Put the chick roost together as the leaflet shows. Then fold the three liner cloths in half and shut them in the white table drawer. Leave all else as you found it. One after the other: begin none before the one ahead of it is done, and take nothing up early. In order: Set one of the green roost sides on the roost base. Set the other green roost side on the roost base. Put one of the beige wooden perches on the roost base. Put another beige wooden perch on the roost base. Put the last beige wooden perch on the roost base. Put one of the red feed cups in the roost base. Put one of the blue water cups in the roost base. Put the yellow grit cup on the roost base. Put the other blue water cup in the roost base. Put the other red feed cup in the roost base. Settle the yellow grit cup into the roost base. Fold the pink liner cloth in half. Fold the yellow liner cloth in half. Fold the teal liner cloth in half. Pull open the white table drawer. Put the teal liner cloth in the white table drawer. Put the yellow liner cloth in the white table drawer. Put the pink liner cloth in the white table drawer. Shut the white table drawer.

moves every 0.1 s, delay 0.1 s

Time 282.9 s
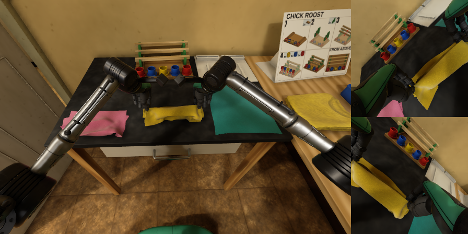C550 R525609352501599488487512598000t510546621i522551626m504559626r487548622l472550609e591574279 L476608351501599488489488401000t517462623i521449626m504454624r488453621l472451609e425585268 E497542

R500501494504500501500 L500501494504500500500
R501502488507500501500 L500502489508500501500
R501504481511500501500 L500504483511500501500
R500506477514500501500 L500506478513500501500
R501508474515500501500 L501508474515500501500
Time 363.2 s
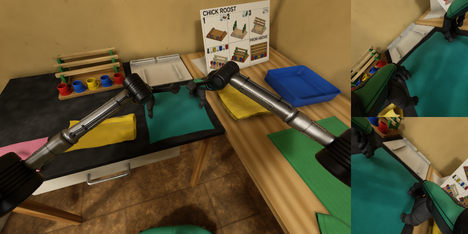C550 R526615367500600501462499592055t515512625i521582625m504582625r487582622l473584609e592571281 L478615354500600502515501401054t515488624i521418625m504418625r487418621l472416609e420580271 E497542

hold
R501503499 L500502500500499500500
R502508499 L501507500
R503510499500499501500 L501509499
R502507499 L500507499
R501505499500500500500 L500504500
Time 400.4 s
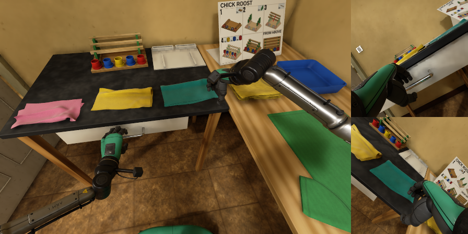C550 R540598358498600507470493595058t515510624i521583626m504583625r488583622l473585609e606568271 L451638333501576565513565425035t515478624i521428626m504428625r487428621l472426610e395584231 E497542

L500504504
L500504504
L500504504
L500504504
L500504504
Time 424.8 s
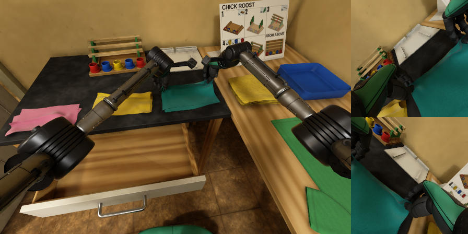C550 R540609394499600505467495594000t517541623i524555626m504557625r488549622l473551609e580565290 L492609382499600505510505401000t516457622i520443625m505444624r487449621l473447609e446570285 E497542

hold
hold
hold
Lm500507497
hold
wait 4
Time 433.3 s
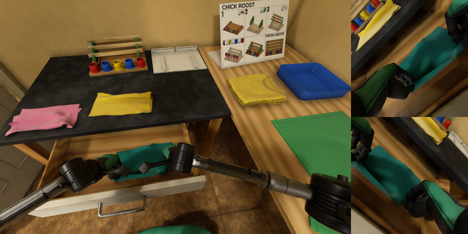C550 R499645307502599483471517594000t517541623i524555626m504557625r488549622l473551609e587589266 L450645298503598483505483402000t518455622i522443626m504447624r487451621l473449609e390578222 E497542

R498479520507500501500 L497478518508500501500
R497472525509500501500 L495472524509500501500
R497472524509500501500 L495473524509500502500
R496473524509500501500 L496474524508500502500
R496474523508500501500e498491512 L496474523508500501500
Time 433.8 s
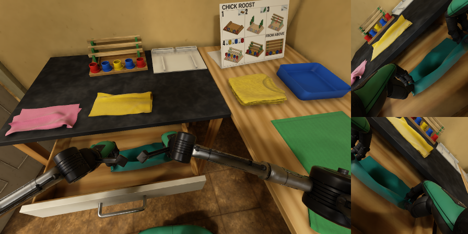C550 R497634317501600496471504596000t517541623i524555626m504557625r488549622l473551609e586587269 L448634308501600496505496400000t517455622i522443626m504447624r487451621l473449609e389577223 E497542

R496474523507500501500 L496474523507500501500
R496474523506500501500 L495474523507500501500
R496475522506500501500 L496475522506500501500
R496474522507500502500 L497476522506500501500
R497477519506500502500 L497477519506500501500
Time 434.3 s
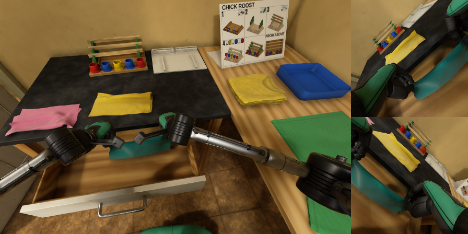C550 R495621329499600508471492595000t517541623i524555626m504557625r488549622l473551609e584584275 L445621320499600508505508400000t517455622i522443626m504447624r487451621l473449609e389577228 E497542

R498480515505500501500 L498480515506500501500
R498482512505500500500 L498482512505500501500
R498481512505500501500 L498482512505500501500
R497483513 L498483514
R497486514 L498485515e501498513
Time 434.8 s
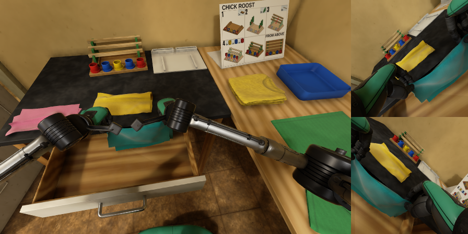C550 R494611337497599517471483594000t517541623i524555626m504557625r488549622l473551609e583581278 L444611328497599517505517402000t517455622i522443626m504447624r487451621l473449609e389577232 E497542

R498492510 L498491510
L499496504
R500499500501500500500
hold
hold
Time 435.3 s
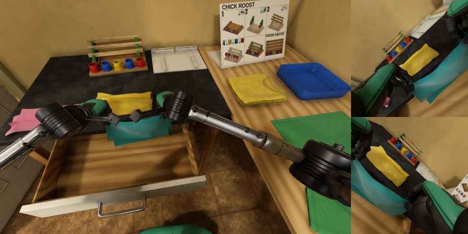C550 R493608341497598517471482594000t517541623i524555626m504557625r488549622l473551609e581580280 L444608332497598517505517402000t517455622i522443626m504447624r487451621l473449609e390576235 E497542

hold
hold
hold
hold
hold
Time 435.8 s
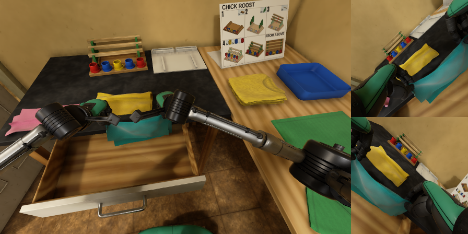C550 R493608341497598518471482594000t517541623i524555626m504557625r488549622l473551609e581580280 L444608331497598517505517402000t517455622i522443626m504447624r487451621l473449609e390576235 E497542

hold
hold
hold
hold
hold
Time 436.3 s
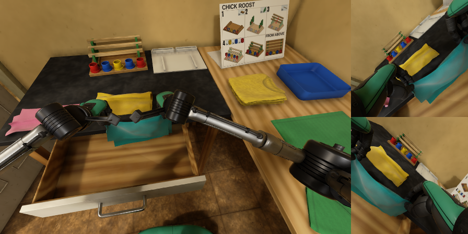C550 R493608341497598518471482594000t517541623i524555626m504557625r488549622l473551609e581580280 L444608331497598517505517402000t517455622i522443626m504447624r487451621l473449609e390576235 E497542

hold
hold
hold
hold
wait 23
R500508498 L500508499
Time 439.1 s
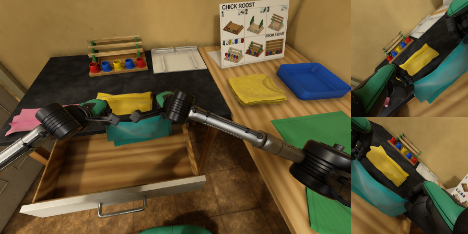C550 R493608341497598518471482594000t517541623i524555626m504557625r488549622l473551609e581580280 L444608331497598517505517402000t517455622i522443626m504447624r487451621l473449609e390576235 E497542

R500516495499500500500e502502497 L500515497
R501516489 L502515491499499500500
R502509485499500500500 L503509485
R503507481 L504506481499500499500
R504507479498500499500 L503506479
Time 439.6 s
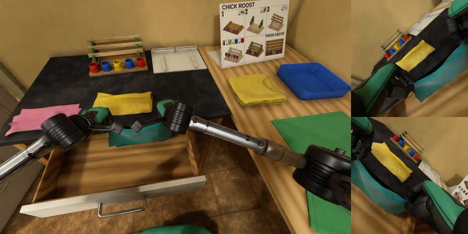C550 R494614336497599516471484594000t517541623i524555626m504557625r488549622l473551609e583581278 L444614327497599516506516402000t517455622i522443626m504447624r487451621l473449609e390577232 E497542

R504510474497500499500 L504509475497500500500
R504512472496500499500 L505512472495500500500
R504513475495500499500 L505513475495500499500
R504512481495500499500 L503512480495500499500
R503511484495500499500 L502511484495500499500
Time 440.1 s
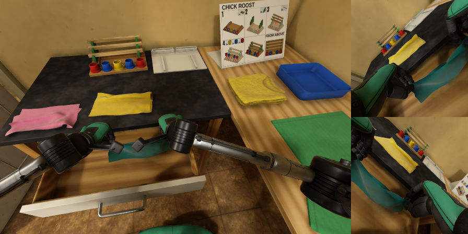C550 R496620323498599510471490595000t517541623i524555626m504557625r488549622l473551609e586584273 L447619315498599511506511401000t517455622i522443626m504447624r487451621l473449609e387574226 E497542

R503510486495500499500e504500497 L503510485495500499500
R502506491 L502506490
hold
R500500499499500500500
hold
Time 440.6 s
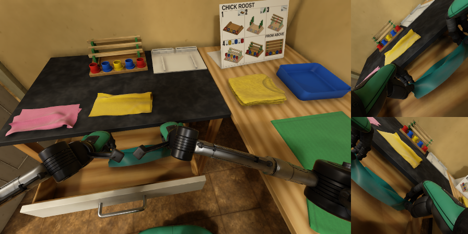C550 R497623318499600505471495596000t517541623i524555626m504557625r488549622l473551609e587585271 L447623310499600505506505400000t517455622i522443626m504447624r487451621l473449609e386573224 E497542

hold
hold
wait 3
R501506494498499500500 L501506494497500500500
R502511488495499499500 L502513488494500499500
R503514484493500499500 L503517484492501499500
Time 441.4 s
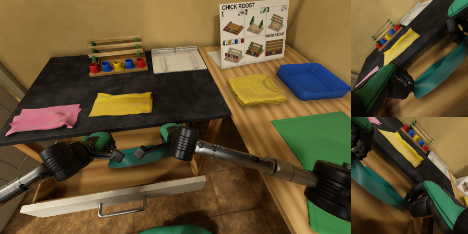C550 R497625317500600502470498595000t517542623i524555626m504557625r488549622l473551609e588585271 L448624308499600502506503400000t517455622i522443626m504447624r487451621l473449609e386573224 E497542

R503514485493500499500 L503517485493501499500
R503517487493500499500 L502518487493500499500
R503518489494500499500 L502519489494500499500
R502519490494500499500 L502519490494500499500
R502520490494500499500 L502519490494500499500
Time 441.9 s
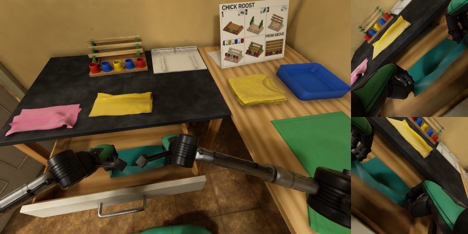C550 R499633310501600491470509595000t517541623i524555626m504557625r488549622l473551609e588587268 L449634301501600490505490401000t517455622i522443626m504447624r487451621l473449609e387575222 E497542

R501519492494500499500 L501519492494500499500
R501519494495500499500 L501520494495500499500
R501519495495500499500 L501520495495500499500
R501518495496500499500e499502500 L501518495496500499500
R500511497 L500511497497500500500
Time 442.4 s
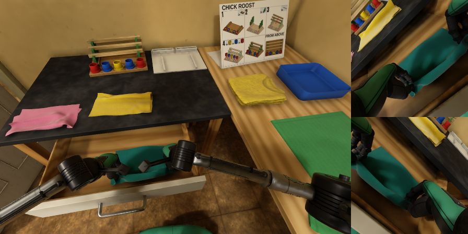C550 R499643306503598481471519594000t517541623i524555626m504557625r488549622l473551609e587589266 L450644297503598481505481402000t518455622i522443626m504447624r487451621l473449609e389578222 E497542

R500504499499500500500
Li497519492
L500500499
hold
hold
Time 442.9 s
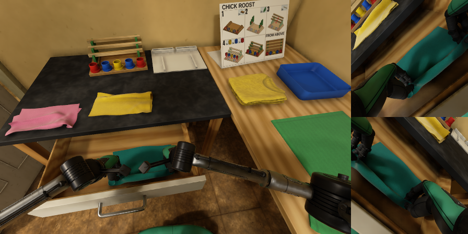C550 R499645305504598480470521593000t517541623i524555626m504557625r488549622l473551609e587589266 L450645296503598479505479402000t517455622i519442626m504447624r487451621l473449609e390579222 E497542

hold
R500490501 L499490502
R500481503 L499480503501500500500e493491505
R499476504 L499474505
R499476504 L499475505
R499476504500501500500 L500476505
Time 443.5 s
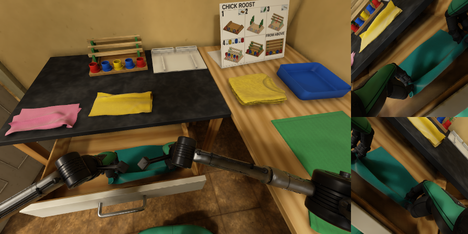C550 R499639306503598480471520593000t517541623i524555626m504557625r488549622l473551609e587588268 L449639297503598480505480402000t517455622i518442626m504447624r487451621l473449609e388576223 E497542

R499478503 L500477504
R499485502 L500485502
hold
hold
hold
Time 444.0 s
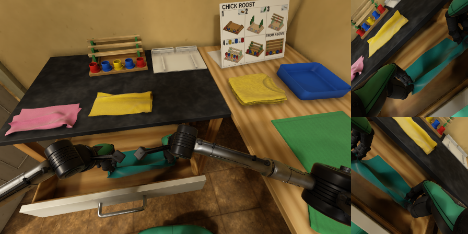C550 R499630307503598480471520594000t517541623i524555626m504557625r488549622l473551609e587587270 L449630299503598480505480402000t517455622i518442626m504447624r487451621l473449609e387574225 E497542

R501500500 L502500500
R503500501 L504500501 B499502501
R507500502 L506499503500501500500 B499504503
R509499502500501500500 L508499504 B498506505
R511499502 L511500505500501500500 B498508506
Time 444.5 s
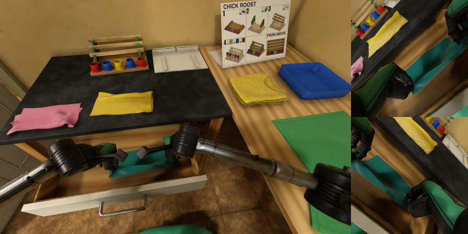C550 R500630308503598480471520594000t517541623i524555626m504557625r488549622l473551609e588586270 L451630300503598480504480402000t517455622i518442626m504447624r487451621l473449609e388576226 E497542

R515500504500502500500 L514500506500502500500 B497510507
R517500504500502500500 L517500507 B496512509
R519500505500502500500e516491496 L519500508500502500500 B495513510
R521499504500502499500 L521499508500502500500 B495514510
R523499505500502500500 L522499508501502500500 B495515511
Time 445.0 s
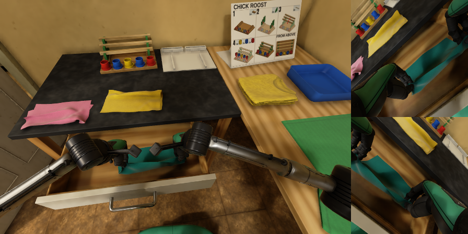C550 R509630310503598480475520595000t517541623i524555626m504557625r488549622l473551609e595584268 L459630303502598479501479402000t517455622i518442626m504447624r487451621l473449609e395583231 E497542

R524500505500502500500 L523500509501502499500 B495516512
R524500504500503500500 L523500509500503499500 B495516512
R523500504 L523500508500503500500 B495516512
R524500504499502500500 L523499508500502500500 B495515512
R523500504500502500500 L523499508500502500500 B495515511
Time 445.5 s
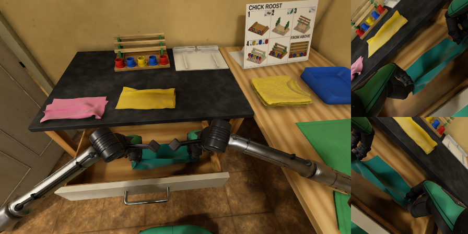C550 R521631312502598480478520596000t517541623i524555626m504557625r488549622l473551609e604579263 L471631308502598480497480402000t517455622i518442626m504447624r487451621l473449609e404589239 E497542

R521500504500502500500 L521500507500502500500 B496514510
R519500503500502500500 L519500506501502500500 B496513509
R517499503500502500500 L516500506 B496511509
R515500502500502500500 L515499505500502500500 B497510508
R512500501 L512499503 B498508506
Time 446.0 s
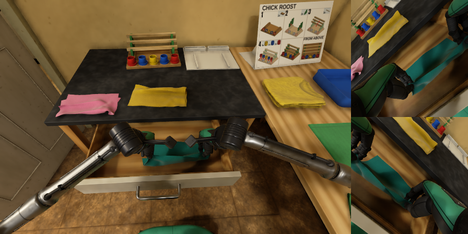C550 R531630314501598479482520596000t517541623i524555626m504557625r488549622l473551609e611575259 L481631311501598480494480402000t517455622i518442626m504447624r487451621l473449609e413593245 E497542

R509500501 L509500503 B498506504
R506500501 L506500502 B498504503
hold
hold
L501500500
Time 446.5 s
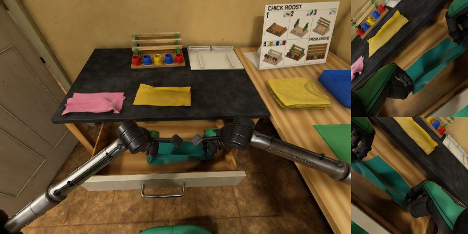C550 R534630315501598479483520596000t517541623i524555626m504557625r488549622l473551609e613573258 L484630312501598480493480402000t517455622i518442626m504447624r487451621l473449609e415594247 E497542

hold
hold
R500499500
hold
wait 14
R500488497499500500500 L500488496498500500500
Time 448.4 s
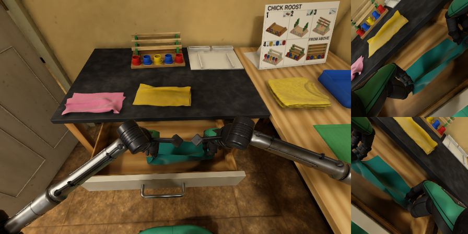C550 R534630315501598479483520596000t517541623i524555626m504557625r488549622l473551609e613573258 L484630312501598480493480402000t517455622i518442626m504447624r487451621l473449609e415594247 E497542

R500476494497500500500 L500476493497500500500
R500469492496500500500 L501469491496500500500
R500470491496500499500 L501471491496500500500
R501473490496500499500 L501473490496500500500
R501475489 L500475488
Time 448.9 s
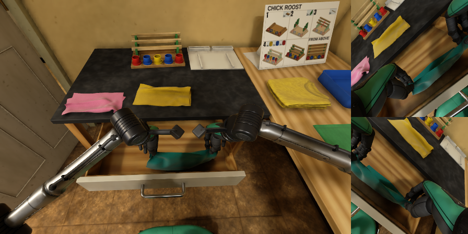C550 R534618311501597475483525595000t517541623i524555626m504557625r488549622l473551609e614570259 L485619308501597474493475404000t517455622i518442626m504447624r487451621l473449609e416594250 E497542

R500476487497500500500 L500475488498500500500
R500477487497500500500 L500477488497500500500
R500485492 L500485493
hold
R500499500
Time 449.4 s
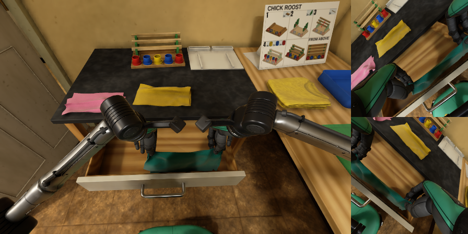C550 R535608306501596471483529594000t517541623i524555626m504557625r488549622l473551609e615567260 L485608303502596471493471404000t517455622i518442626m504447624r487451621l473449609e418593252 E497542

L500500500
hold
hold
hold
hold
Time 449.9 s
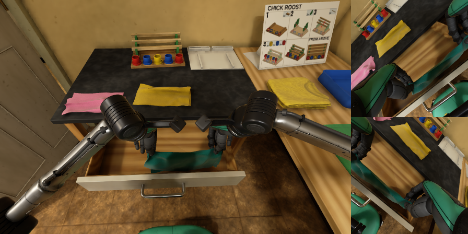C550 R535608306501596471483529594000t517541623i524555626m504557625r488549622l473551609e615567260 L485608303501596471493471405000t517455622i518442626m504447624r487451621l473449609e418593253 E497542

hold
hold
hold
hold
hold
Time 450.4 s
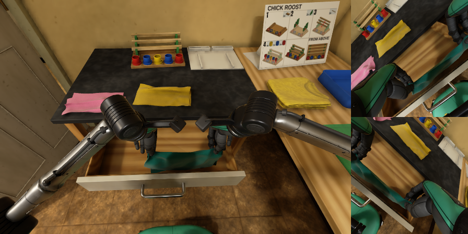C550 R535608306501596471483529594000t517541623i524555626m504557625r488549622l473551609e615567260 L485608303501596471493471405000t517455622i518442626m504447624r487451621l473449609e418593253 E497542

hold
hold
hold
hold
hold
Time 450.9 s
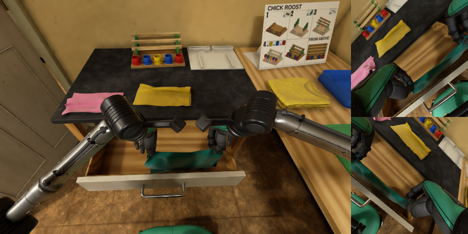C550 R535608306501596471483529594000t517541623i524555626m504557625r488549622l473551609e615567260 L485608303501596471493471405000t517455622i518442626m504447624r487451621l473449609e418593253 E497542

hold
hold
hold
hold
hold
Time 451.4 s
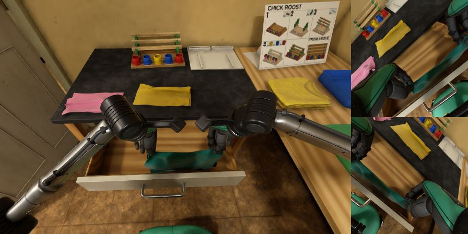C550 R535608306501596471483529594000t517541623i524555626m504557625r488549622l473551609e615567260 L485608303501596471493471405000t517455622i518442626m504447624r487451621l473449609e418593253 E497542

hold
hold
hold
hold
hold
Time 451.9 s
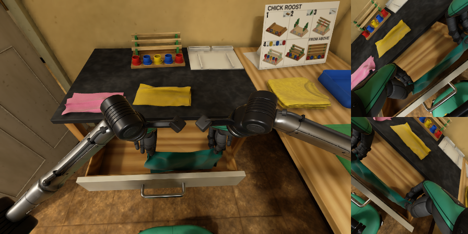C550 R535608306501596471483529594000t517541623i524555626m504557625r488549622l473551609e615567260 L485608303501596471493471405000t517455622i518442626m504447624r487451621l473449609e418593253 E497542

hold
hold
hold
hold
hold
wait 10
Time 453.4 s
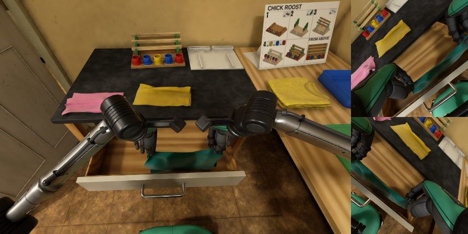C550 R535608306501596471483529594000t517541623i524555626m504557625r488549622l473551609e615567260 L485608303501596471493471405000t517455622i518442626m504447624r487451621l473449609e418593253 E497542

hold
hold
R500505504501500500500 L501504503501501500500
R499510508502500500500 L501509507502501500500
R499511513504500500500 L500510512504500500500
R499508517506500500500 L499508516506500500500
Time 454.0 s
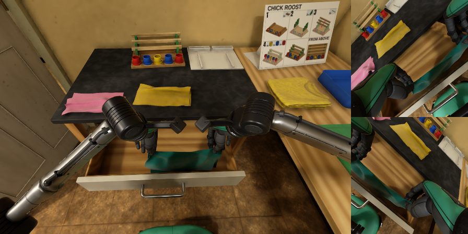C550 R535610307501596472483528595000t517541623i524555626m504557625r488549622l473551609e615567260 L485610305501596472492472404000t517455622i518442626m504447624r487451621l473449609e418593252 E497542

R499506519507500500500 L499507518507500500500
R499507520508500501500 L499507519508500500500
R499511524512500501500 L499510524512500500500
R499516529516500501500 L499515530516500500500
R499520529517500501500 L498520530517500501500
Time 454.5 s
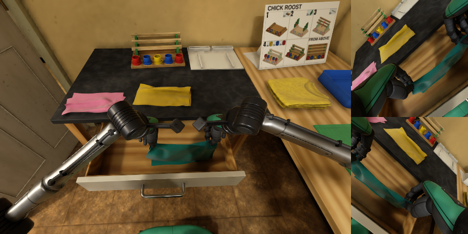C550 R534615318501599485483515597000t517541623i524555626m504557625r488549622l473551609e613570260 L485615315501599485492485401000t517455622i518442626m504447624r487451621l473449609e416593252 E497542

R499522525516500501500e498507495 L498522525516500501500
R499515515511500500500 L499516515511500500500
hold
hold
R500500499
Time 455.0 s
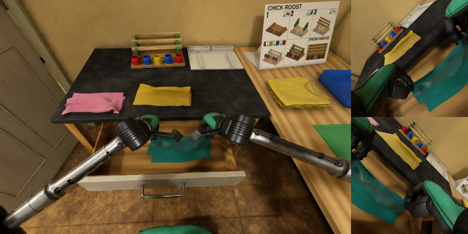C550 R533623329500600506482494598000t517542623i524555626m504557625r488549622l473551609e612573259 L484623326500600506492506400000t517455622i518442626m504447624r487451621l473449609e415593248 E497542

hold
hold
hold
hold
R501493491495500500500 L501493490495500500500e499497504
R502486482490500500500 L501486481490500500500
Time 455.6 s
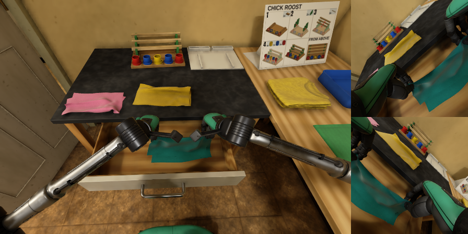C550 R533623329500600506482494598000t517542623i524555626m504557625r488549622l473551609e612573258 L484623326500600506492506400000t517455622i518442626m504447624r487451621l473449609e414593248 E497542

R502482477488501500500 L502482477488499500500
R501483476487501500500 L502483477487499500500
R501485476488500500500 L502485477488500500500
R501487476489500500500 L502487476489500499500
R501488476489500499500 L501487475489500499500
